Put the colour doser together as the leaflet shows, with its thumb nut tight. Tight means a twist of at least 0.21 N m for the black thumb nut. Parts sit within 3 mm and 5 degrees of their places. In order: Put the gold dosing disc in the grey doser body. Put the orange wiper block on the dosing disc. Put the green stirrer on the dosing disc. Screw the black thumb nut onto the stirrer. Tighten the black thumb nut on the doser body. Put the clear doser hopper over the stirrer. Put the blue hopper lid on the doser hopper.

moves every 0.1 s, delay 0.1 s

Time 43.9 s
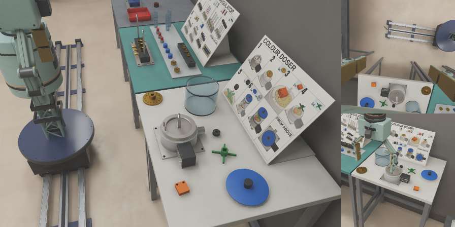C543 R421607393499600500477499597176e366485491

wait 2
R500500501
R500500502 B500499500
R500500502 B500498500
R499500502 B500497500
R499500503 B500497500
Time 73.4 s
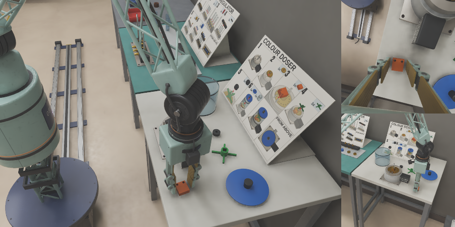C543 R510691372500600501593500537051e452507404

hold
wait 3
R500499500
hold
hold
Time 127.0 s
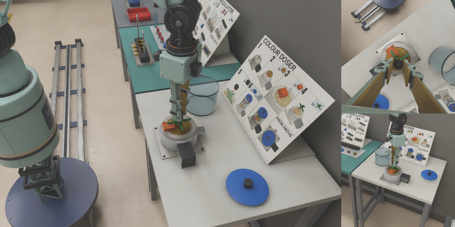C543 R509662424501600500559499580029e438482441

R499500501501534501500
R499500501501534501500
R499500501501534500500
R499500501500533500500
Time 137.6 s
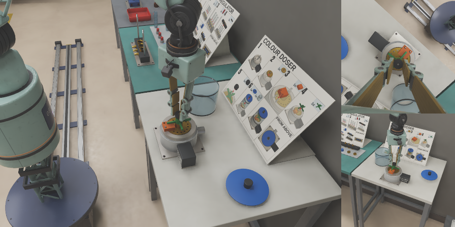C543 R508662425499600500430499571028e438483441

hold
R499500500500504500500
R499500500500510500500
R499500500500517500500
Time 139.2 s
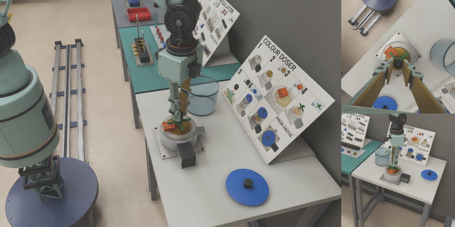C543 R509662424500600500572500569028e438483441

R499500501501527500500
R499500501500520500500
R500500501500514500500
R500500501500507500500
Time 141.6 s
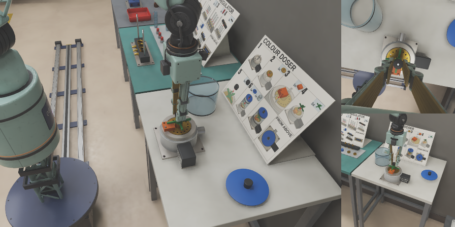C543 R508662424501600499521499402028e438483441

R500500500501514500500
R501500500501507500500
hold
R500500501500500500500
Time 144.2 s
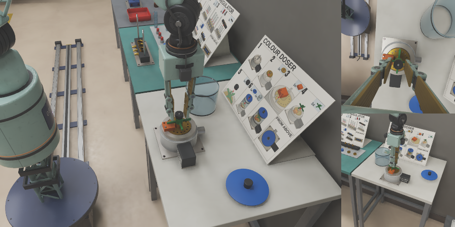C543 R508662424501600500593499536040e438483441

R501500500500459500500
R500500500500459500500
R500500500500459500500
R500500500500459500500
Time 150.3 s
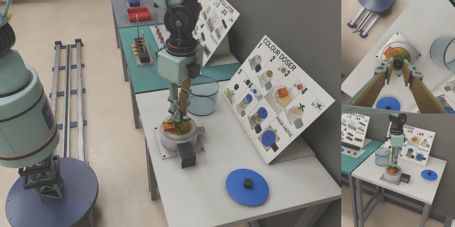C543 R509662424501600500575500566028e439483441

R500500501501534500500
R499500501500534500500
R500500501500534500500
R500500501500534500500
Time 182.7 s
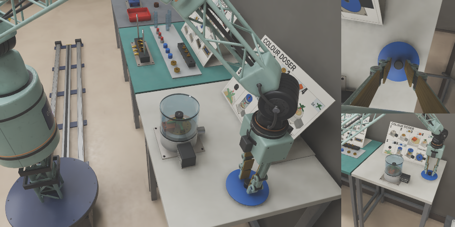C543 R562688372500600500525500403043e475532409

hold
hold
R500500500
R500500500500500500460
R500500500500500500460
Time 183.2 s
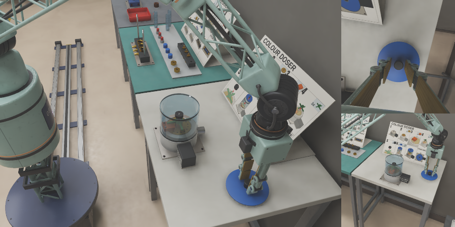C543 R562688372500600500525499403041e475532409

R500500500500500500460
hold
hold
hold
R500496500
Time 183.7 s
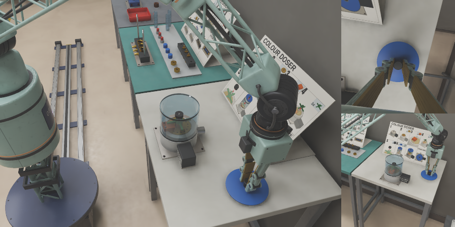C543 R562688372500600499525499403026e475532409

R500491500
R500483500
R499478500
R499473500
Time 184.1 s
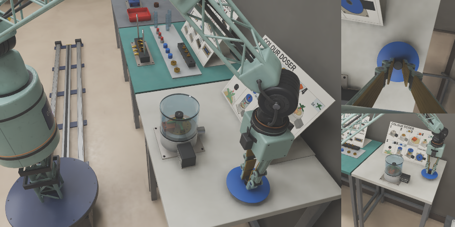C543 R561682373501600499525499403026e473529410

R499469500
R500462501
R500458501
R500457501
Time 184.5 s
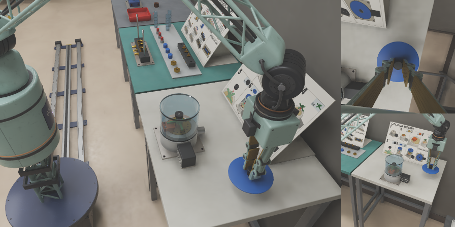C543 R561668373501600499525499403026e468521412

R499457501
R498457501
R497456502
R493459507
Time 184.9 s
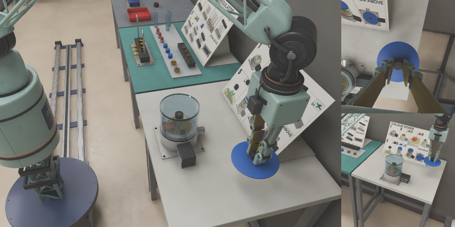C543 R561650373501600499525499403026e462512414

R487463513
R479471520
R474480525
R470489529
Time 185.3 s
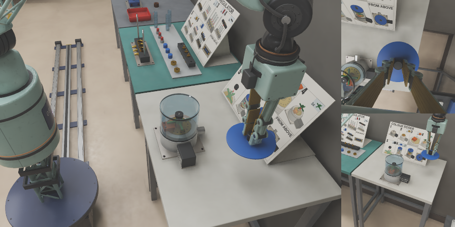C543 R553637381502600499525498403026e453500420

R469495531
R469498531
R469498531
R468497530
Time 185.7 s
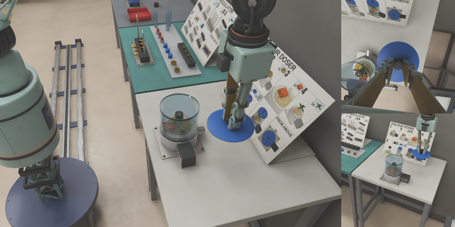C543 R540636394502600498525498403026e444490428

R468498530
R468498530
R469499530
R469498530
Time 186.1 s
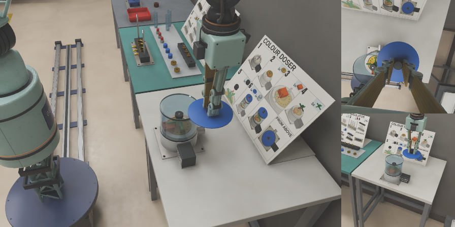C543 R526636406502600498525498403026e434481435

R469498530
R469499530
R470502530
R474507527
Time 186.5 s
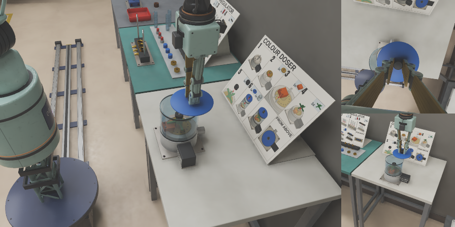C543 R514636419502600499525498403026e426474442

R479512521
R488517512
R495519505
R500517500
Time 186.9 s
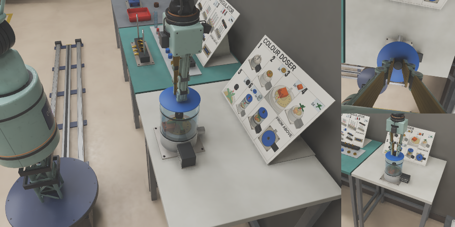C543 R508642425501600499525499403026e426474444

R500513499
hold
hold
hold
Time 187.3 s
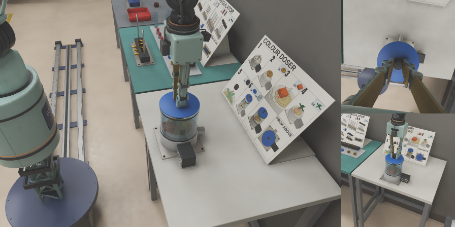C543 R508645424500600500525500403026e428476443

R500500500
hold
hold
R500500501
R501501501
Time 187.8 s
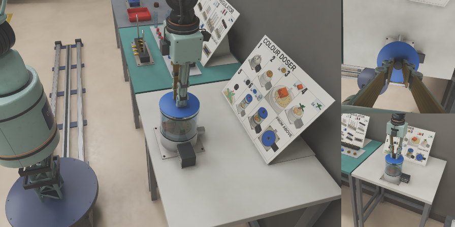C543 R508646424500600500525499403026e428476443

hold
R500501500
R500502500
hold
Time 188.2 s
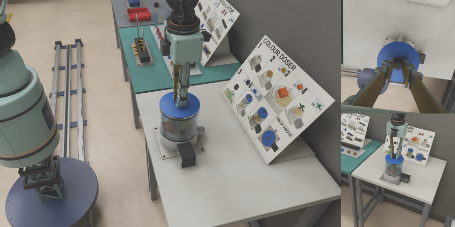C543 R508646425500600500525499403026e429476443

R500502500
R500502500
R500503500
R500503500
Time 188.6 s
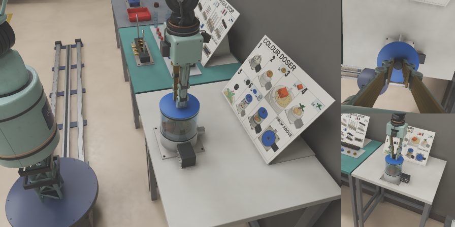C543 R508647425500600500525499403026e429476443

R500503500
R500504500
R500505500
R500506500
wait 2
R500503500
R500501500500500500529
hold
R500500500
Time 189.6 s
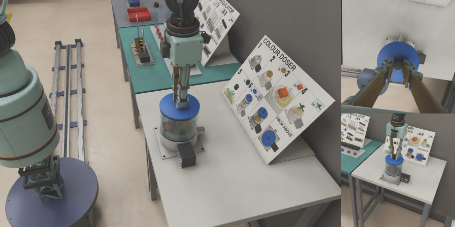C543 R508648425500600500525499403026e429476443

hold
hold
R500500500
hold
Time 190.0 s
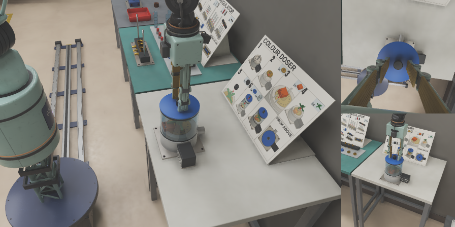C543 R508648425500600500525499403055e429476443

hold
R500493500500500500503
R500486500500500500510
R500476500
R500470500500500500513
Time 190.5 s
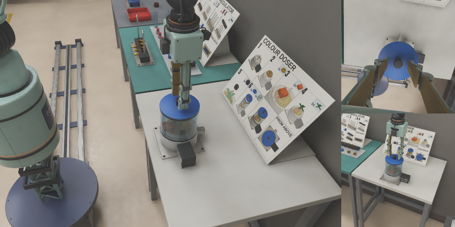C543 R508642425501600499525499403065e426474444

R499461501
R495455503500500500517
R486457508
R476462514500500501520
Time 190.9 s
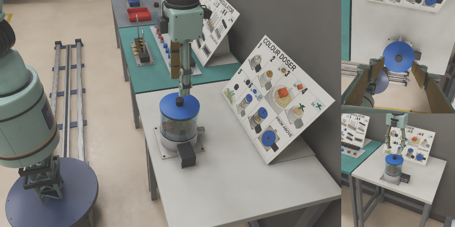C543 R505625426502600499525499403091e414467447

R467470519
R463477521501500501515
R465483519
R471487516501500502506
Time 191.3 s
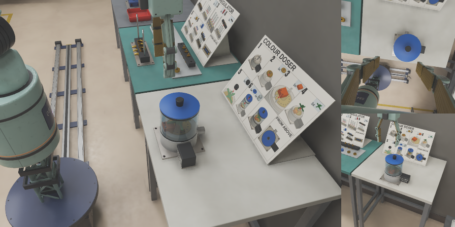C543 R491614434503600499525498403115e396460453

R478492513
R484494509
R492497505
hold
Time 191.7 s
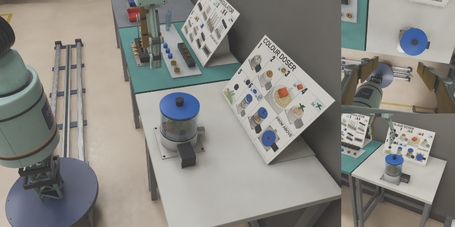C543 R484611438502600499525499403120e389458455

hold
hold
hold
hold
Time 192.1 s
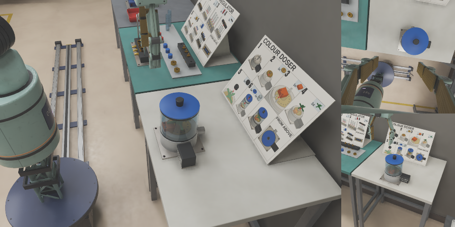C543 R484612438500600500525500403120e390458455

hold
hold
hold
hold
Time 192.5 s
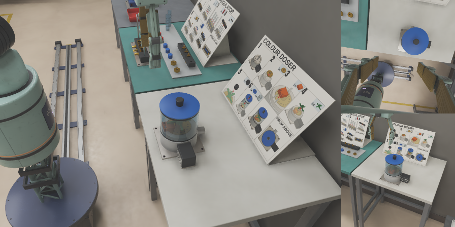C543 R484612438500600500525500403120e390458455

hold
hold
hold
hold
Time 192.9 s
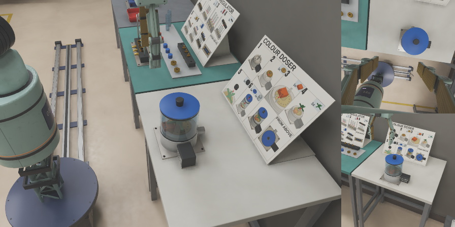C543 R484612438500600500525500403120e390458455

done
